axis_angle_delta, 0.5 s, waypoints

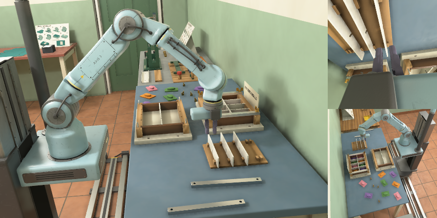R 609 -86 99, 0 0 -100, -100 -1 0, 15. Base. Camera 409 -1046 603, 3 92 -39, 100 -6 -7

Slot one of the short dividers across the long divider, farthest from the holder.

position: -0.2 -0.3 -5.7; rotation: -0.16 -0.31 -0.94 0.5
base: 0.0 0.0 0.0
